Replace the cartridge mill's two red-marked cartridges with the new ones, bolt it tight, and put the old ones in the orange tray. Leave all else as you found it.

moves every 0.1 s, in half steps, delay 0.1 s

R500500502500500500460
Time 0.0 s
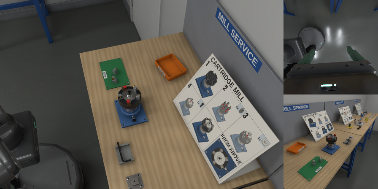C554 R412702292500600500533500406110e365615367

R507504511502506500460
R521512526504516502460
R541526550510530503500
R564540574514546503460
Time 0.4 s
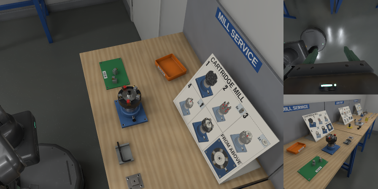C554 R416705297499600504521504402069e367616367

R578550590518558502460
R585552598520562500467
R587552595520562496500
R587552595521562494500
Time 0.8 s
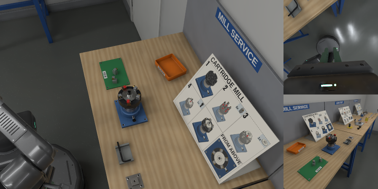C554 R435716317504598517477518404016e374617367

R589552595521562490500
R590552593519562488500
R590552593517562486500
R590550591516564484500
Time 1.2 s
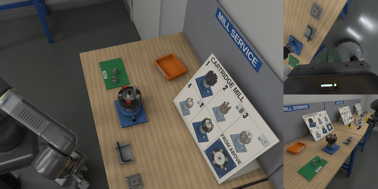C554 R454728337521595525439532427016e381619369

R588550587514562484500
R585548583512560483500
R573548567508552483500
R557548542504544485500
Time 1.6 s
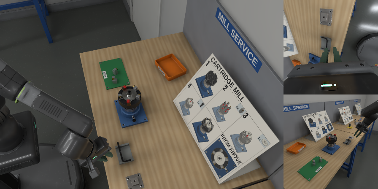C554 R471738352539590521420544459016e387621372

R539542522503530490500
R523530510501512494500
R510518503
hold
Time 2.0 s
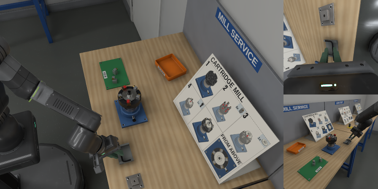C554 R479746357547587515417549474016e396624374

hold
hold
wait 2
R496498500
hold
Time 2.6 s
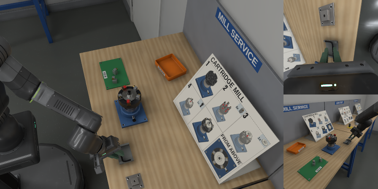C554 R479746357547587515417549474016e396624374

hold
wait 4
R499512508
R499528514500502498500
R503532514
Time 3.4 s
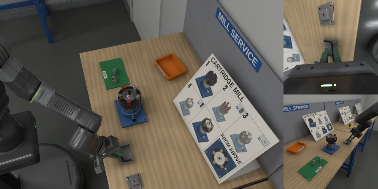C554 R479748357547587515417550474016e397625374

R507524507
R504514504
hold
hold
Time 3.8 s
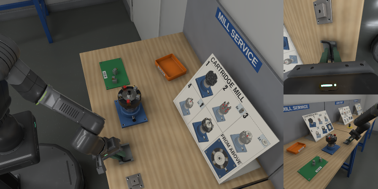C554 R480753359548587514417550474016e401627374

R498498502500500500484
hold
hold
hold
hold
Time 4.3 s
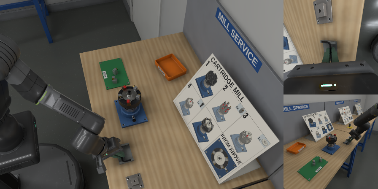C554 R480753359548587514417550474005e401627374

hold
R496482500
R496462502498496502500
R493436513492476521500
R489416525482454540500
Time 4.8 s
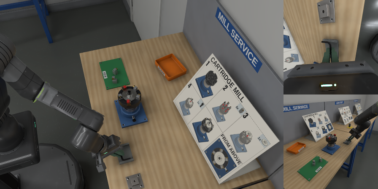C554 R480746360541590516417544467005e397625376

R486406538469442552500
R487408552461436552500
R491418571453434549500
R493432587449434546500
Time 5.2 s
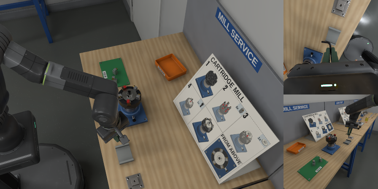C554 R478729369505600504429506430005e396623382

R498438597442436538500
R502438598439434531500
R507438600436434523500
R511438599435434515500
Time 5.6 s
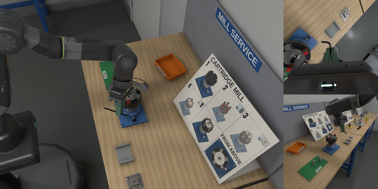C554 R479713392489587453479451415005e401628404

R514440597436436505500
R515448587439440498500
R512480561449448495500
R509512531461460492500
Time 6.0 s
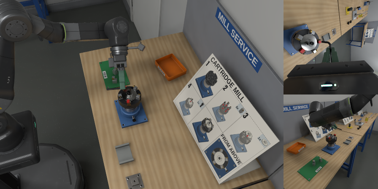C554 R482703408513562423510422439005e399630416

R505526510477478494500
R500522502492492499500
R500512498500498500500
hold
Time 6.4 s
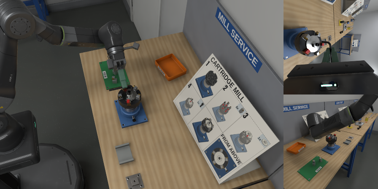C554 R483708411526550417515413452005e399632421

hold
hold
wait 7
R492500501
R484502502
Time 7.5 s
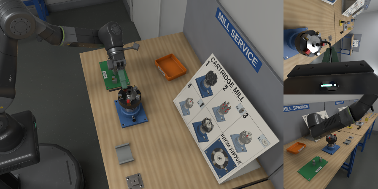C554 R483708411526550418515414452005e399632421

R484502502498500500500
R488500501
R492500501
hold
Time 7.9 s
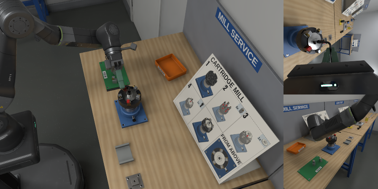C554 R480709412526550417515413453005e398632422

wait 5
R500500500
R500504500500502500500
R498506500502504500500
R498506498
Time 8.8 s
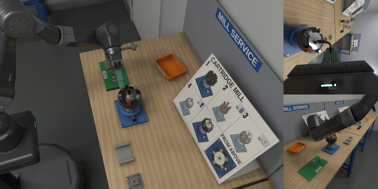C554 R480710412525550417515413453005e399632422

R498506498
R498506498
R498506498
R498504498
